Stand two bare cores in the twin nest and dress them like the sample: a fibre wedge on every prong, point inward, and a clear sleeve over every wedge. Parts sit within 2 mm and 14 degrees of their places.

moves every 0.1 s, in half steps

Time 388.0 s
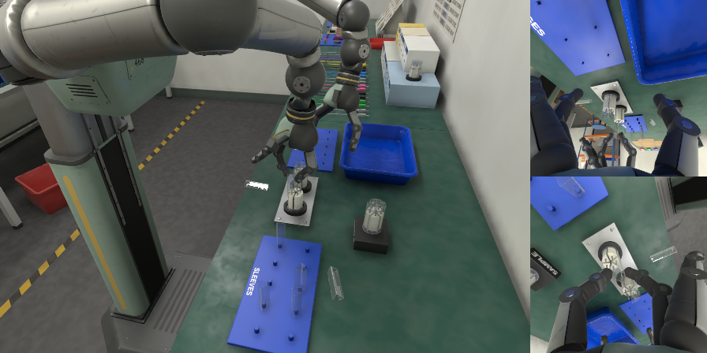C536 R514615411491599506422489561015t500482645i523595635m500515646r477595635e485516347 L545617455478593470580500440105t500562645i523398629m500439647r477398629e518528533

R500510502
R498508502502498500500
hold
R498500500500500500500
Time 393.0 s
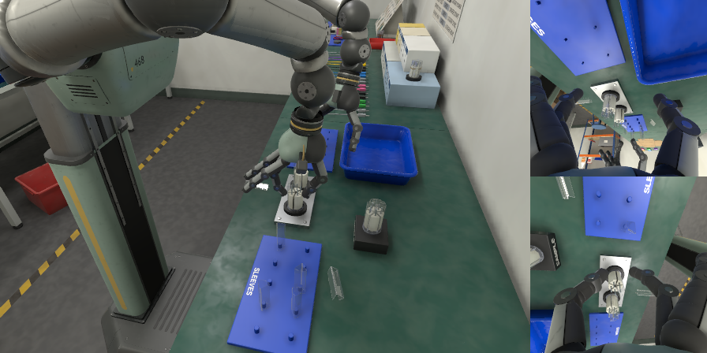C536 R514613391489599500401489501030t500475645i523602629m500523647r477603629e479509339 L545617455478593470580500440105t500562645i523398629m500439647r477398629e518528533

R497502464500466500500
R499500466500466500500e494486496
R497502464498464500500
R497502462500464500500
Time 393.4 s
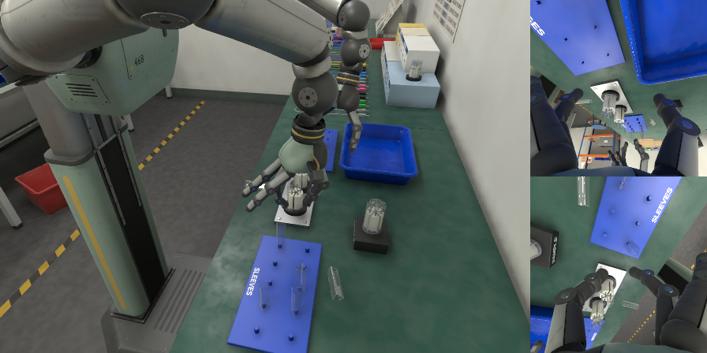C536 R514613383489599496404488475030t500475645i523602629m500523647r477603629e477506337 L545617455478593470580500440105t500562645i523398629m500439647r477398629e518527533

R499502464500466500500
R501502466500466498500
R499502468500464498500
R495500466500464500500
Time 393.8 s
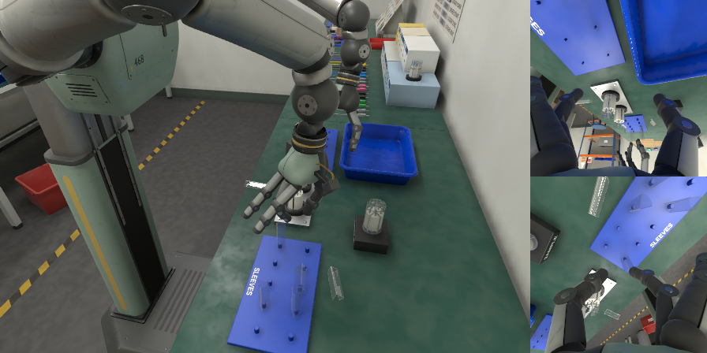C536 R514614376491599494414489450030t500475645i523602629m500523647r477603629e474505334 L545617455478593470580500440105t500562645i523398629m500439647r477398629e518528533

R495498466500466500500
R497500464500464500500
R497502466500466500500e489510482
R497502464500466498500
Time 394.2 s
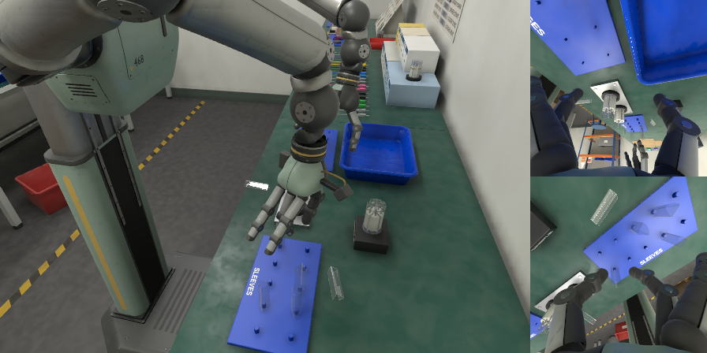C536 R513614368492599492431489429030t500475645i523602629m500523647r477603629e471505331 L545617455478593470580500440105t500562645i523398629m500439647r477398629e518528533

R497504464500466498500
R499504464498464500500e489510482
R499502466498464500500e489520478
R497504466500466500500
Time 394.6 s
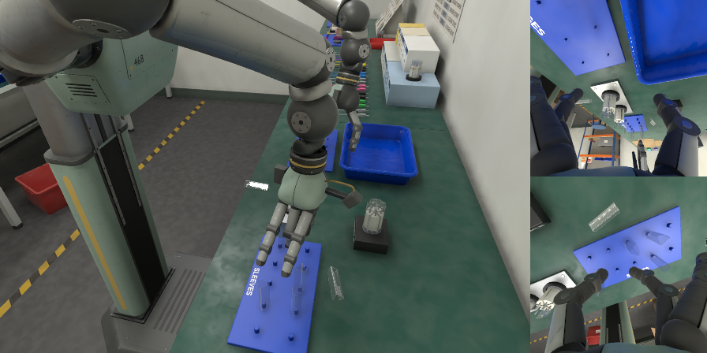C536 R513615360495599490452489413030t500475645i523602629m500523647r477603629e468507326 L545617455478593470580500440105t500562645i523398629m500439647r477398629e518527533

R495510462500468500500
R497514462500472498500
R499514470500480498500
R499510480500486500500e496516490
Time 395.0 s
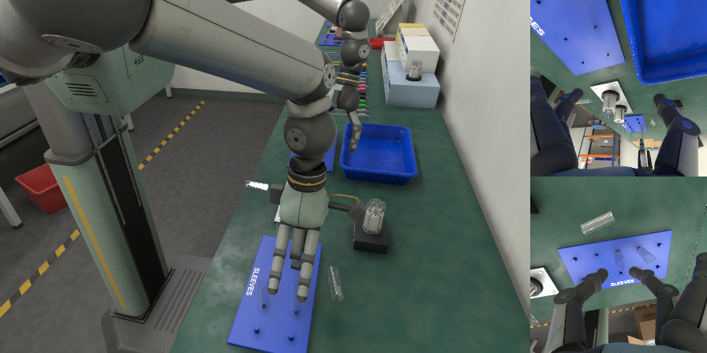C536 R513618352498599490471489405030t500475645i523602629m500523647r477603629e465508323 L545617455478593470580500440105t500562645i523398629m500439647r477398629e518527533

R500504488
hold
hold
hold
hold
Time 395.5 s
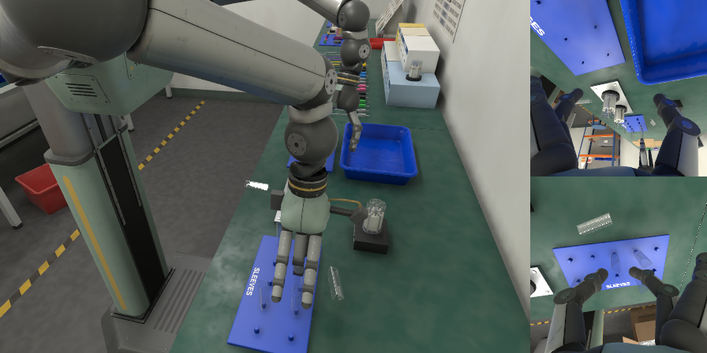C536 R514619351498599489474489404030t500475645i523602629m500523647r477603629e464509322 L545617455478593470580500440105t500562645i523398629m500439647r477398629e518527533

hold
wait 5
R496510500500502500500
R496522500500504500500
R496522500
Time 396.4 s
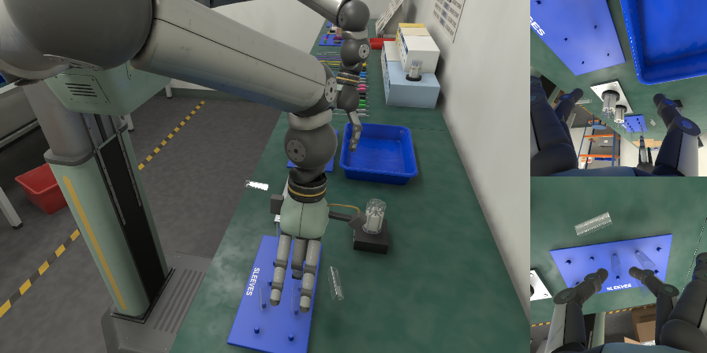C536 R513622351497599489472489405030t500475645i523602629m500523647r477603629e465511322 L545617455478593470580500440105t500562645i523398629m500439647r477398629e518527533

R498516500500502498500e504522496
R498512500
R498510500e504524496
R498506502
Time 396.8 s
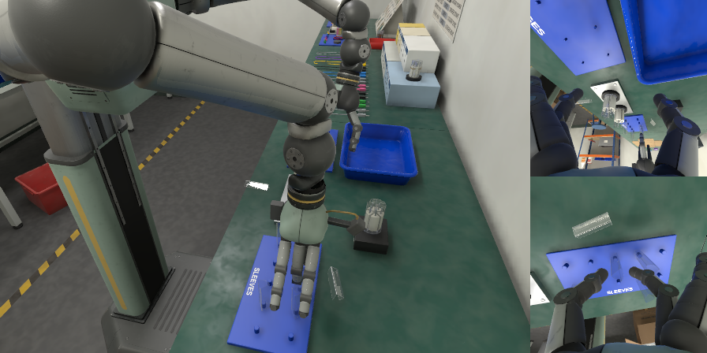C536 R513625351498599489472489405030t500475645i523602629m500523647r477603629e465515320 L545617455478593470580500440105t500562645i523398629m500439647r477398629e518527532

hold
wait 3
Rt500503500m500497500
Rt500505500m500495500
hold
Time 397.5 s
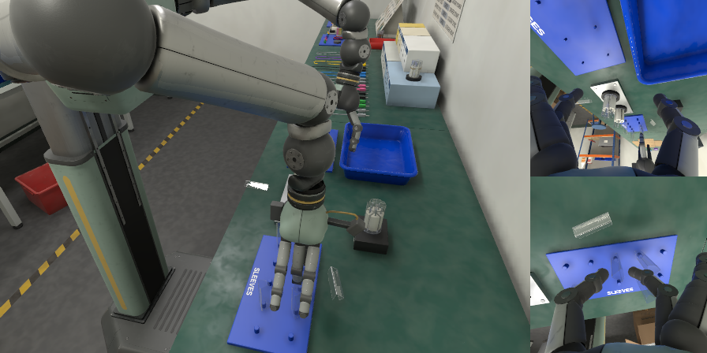C536 R513625351498599489472489405026t500477645i523602629m500521647r477603629e465516320 L545617455478593470580500440105t500562645i523398629m500439647r477398629e518527532

Rt500505500m500495500
Rt500505500m500495500
Rt500505500m500495500
Rt500505500m500495500
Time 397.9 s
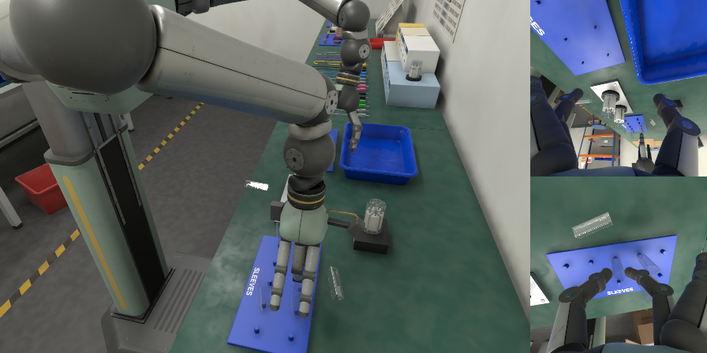C536 R513625351498599489472489405017t500482645i523602629m500516647r477603629e465516320 L545617455478593470580500440105t500562645i523398629m500439647r477398629e518527532

Rt500501499m500498499
Rt500501499i500497502m500496498r500498502
Ri500497503r500497502
Rt500503499i500497503m500496499r500497503
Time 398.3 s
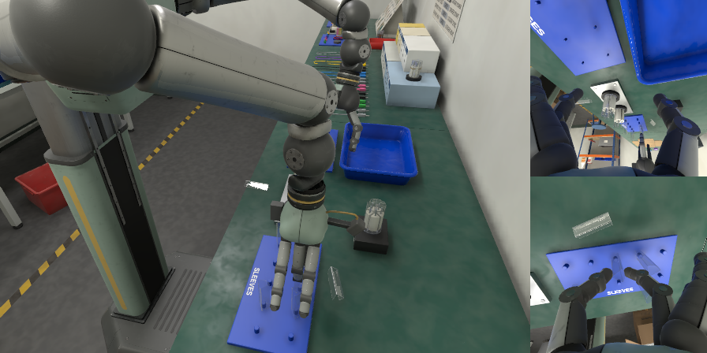C536 R513625351498599489472489405015t500482645i523600631m500515646r477601631e465516320 L545617455478593470580500440105t500562645i523398629m500439647r477398629e518527532

Ri500498502r500498502
Ri500495504r500496503
Rr500498502
hold
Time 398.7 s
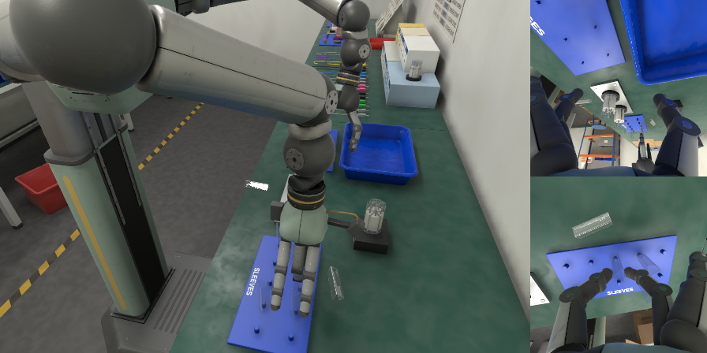C536 R513625351498599489472489405015t500483645i523596634m500515647r477598634e465516320 L545617455478593470580500440105t500562645i523398629m500439647r477398629e518527532

Rr500499501
Rr500500499
hold
hold
Rr500498501
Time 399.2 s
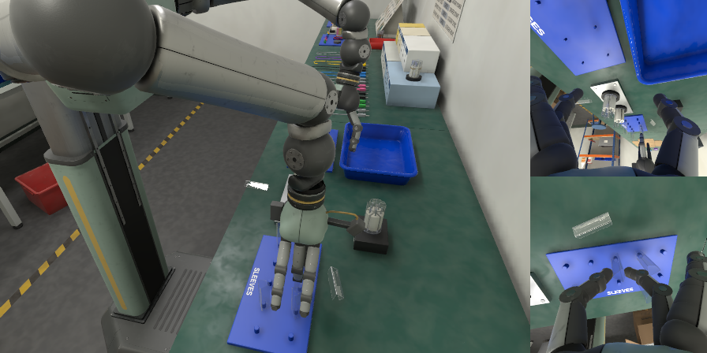C536 R513625351498599489472489405015t500483645i523595635m500515647r477597633e465516320 L545617455478593470580500440105t500562645i523398629m500439647r477398629e518527532

hold
Rr500499501
Rr500499501
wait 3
R496496500
R496494500
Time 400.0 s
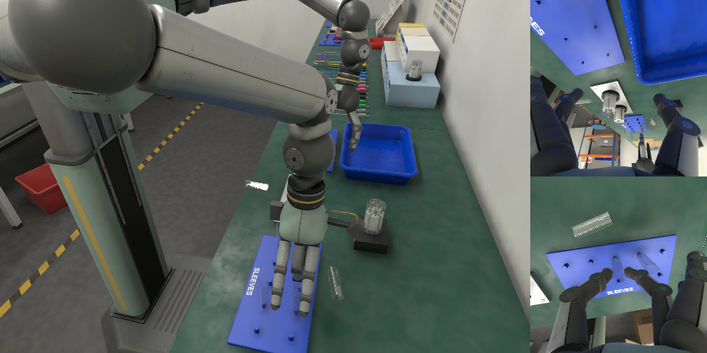C536 R513625351498599489472489405015t500483645i523595635m500515647r477595635e465516320 L545617455478593470580500440105t500562645i523398629m500439647r477398629e518527532

R496490502
R498488502
R498486502
R498486500
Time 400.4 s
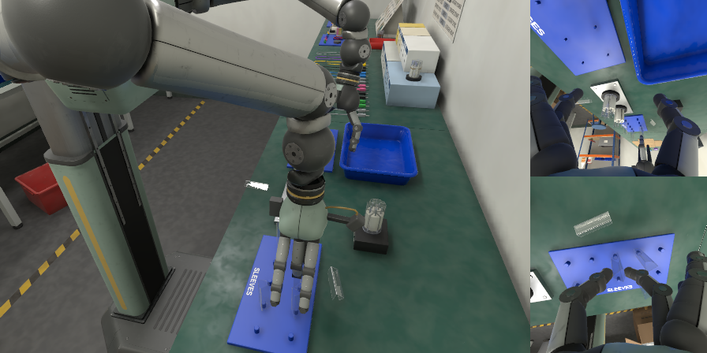C536 R513622351498599489472489405015t500483645i523595635m500515647r477595635e464515320 L545617455478593470580500440105t500562645i523398629m500439647r477398629e518527532

R498486500
R500486500
R500484500
R500482500
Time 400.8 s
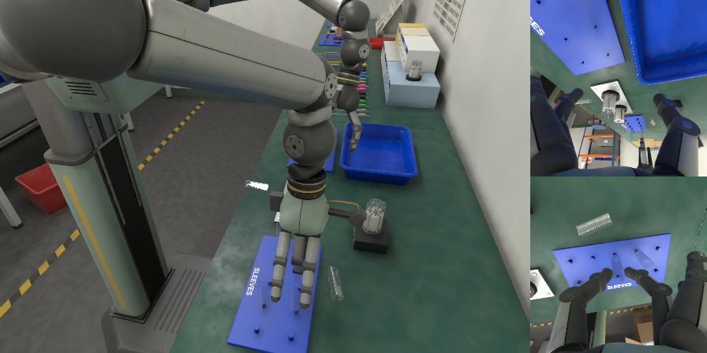C536 R513619351498599489472489405015t500483645i523595635m500515647r477595635e463513320 L545617455478593470580500440105t500562645i523398629m500439647r477398629e518527532

R498478502
R496476502
R498472502
R498468502
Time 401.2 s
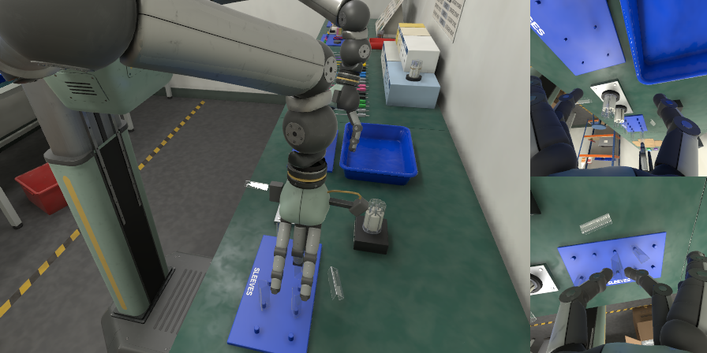C536 R513614351498599489472489405015t500483645i523595635m500515647r477595635e462511319 L545617455478593470580500440105t500562645i523398629m500439647r477398629e518527532

R498466500
R498466502
R498468506500502502500
R499468514500504502500
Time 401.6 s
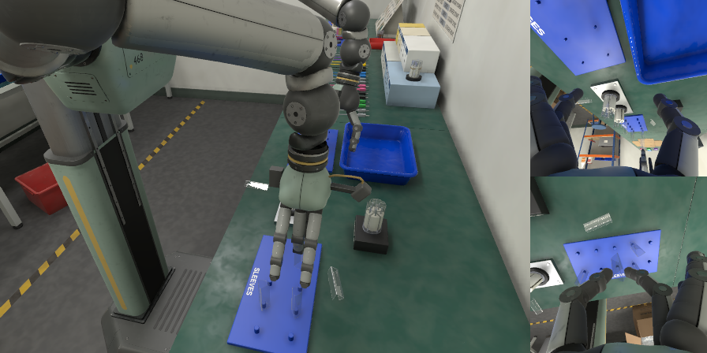C536 R513607352497599490471489405015t500483645i523595635m500515647r477595635e461507320 L545617455478593470580500440105t500562645i523398629m500439647r477398629e518527532

R499472524502508500500
R497480534502512500500
R496488542502516502500e517484525
R496494550504518502500e521478531
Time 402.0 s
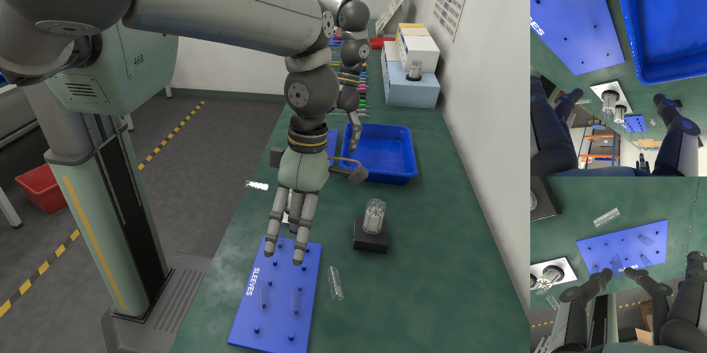C536 R513604360496600491462491408015t500483645i523595635m500515647r477595635e463504323 L545618454478593470580500440105t500562645i523398629m500439647r477398629e518527533

R496498554504522502500
R498500554506524502500
R498502554506522502500
R498500554506522502500
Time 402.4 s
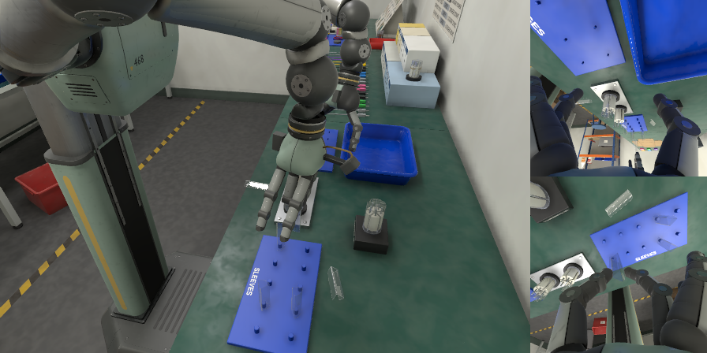C536 R513604372494600496447493416015t500483645i523595635m500515647r477595635e467504327 L545617455478593470580500440105t500562645i523398629m500439647r477398629e518527533

R500496554506524500500
R500496554504524500500e521502523
R498498554504522502500
R498498556506522502500
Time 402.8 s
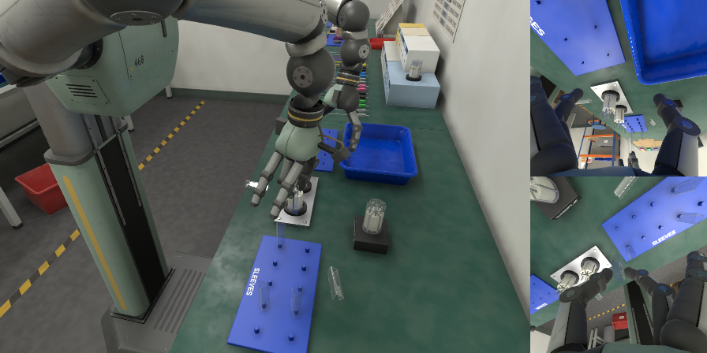C536 R513603383493600500434495425015t500483645i523595635m500515647r477595635e472505332 L545617455478593470580500440105t500562645i523398629m500439647r477398629e518528533

R498498556506522502500
R500498554506522502500
R500500552506522500500
R500500550504520500500
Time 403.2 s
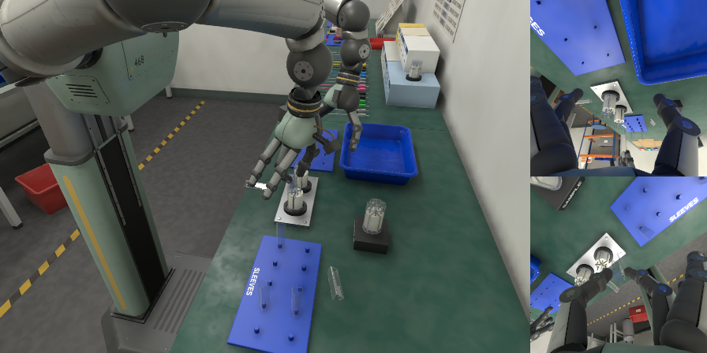C536 R513604396492600506421498439015t500483645i523595635m500515647r477595635e476507335 L545617455478593470580500440105t500562645i523398629m500439647r477398629e518528533

R499500542504516500500
R499500536504512500500
R497502524502508500500
R497502518502506500500
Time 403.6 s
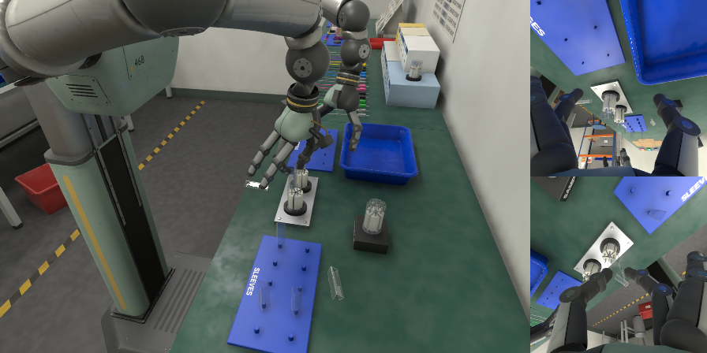C536 R514604403493599508416498446015t500483645i523595635m500515647r477595635e479509339 L545617455478593470580500440105t500562645i523398629m500439647r477398629e518528533

R497502514
R496502508500502500500
R496502504
R496500500
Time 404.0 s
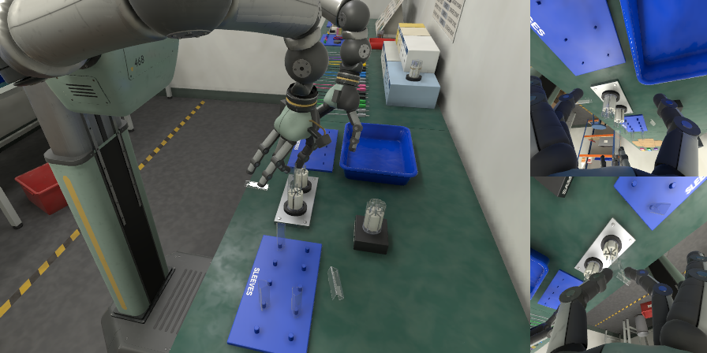C536 R513605405493599509415498447015t500483645i523595635m500515647r477595635e480510340 L545617455478593470580500440105t500562645i523398629m500439647r477398629e518528533

hold
hold
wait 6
R498502500
R498504500
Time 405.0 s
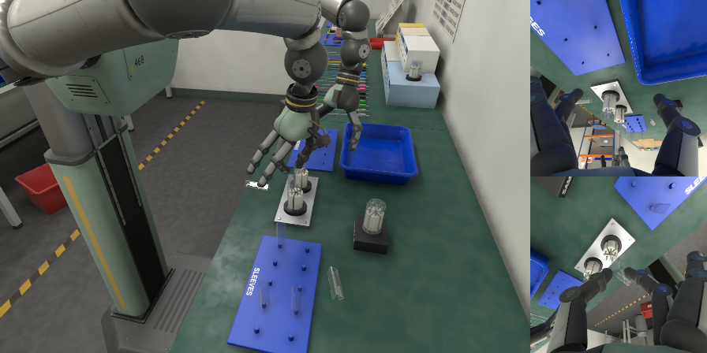C536 R513605405493599509415498447015t500483645i523595635m500515647r477595635e480510340 L545617455478593470580500440105t500562645i523398629m500439647r477398629e518528533

R498506500
R498506498
R496506498
R496506498
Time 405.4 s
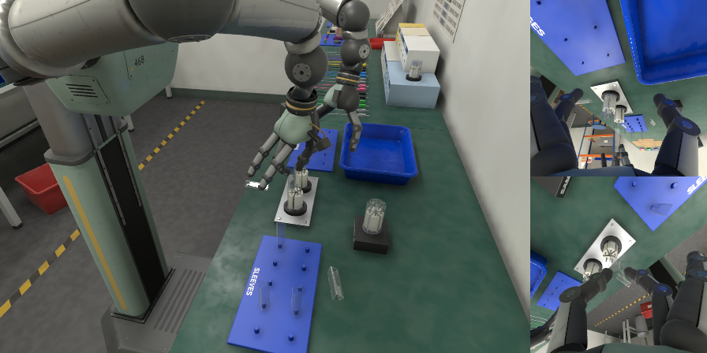C536 R513606405493599509415498447015t500483645i523595635m500515647r477595635e480511340 L545617455478593470580500440105t500562645i523398629m500439647r477398629e518528533

R496506498
R496508500
R496508502
R498506502
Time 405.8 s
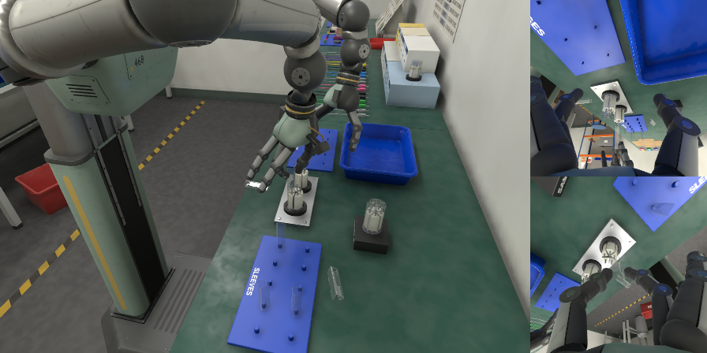C536 R513608405493599509415498447015t500483645i523595635m500515647r477595635e480512340 L545617455478593470580500440105t500562645i523398629m500439647r477398629e518528533

R498506500
R498506500
R498506500
R498504500
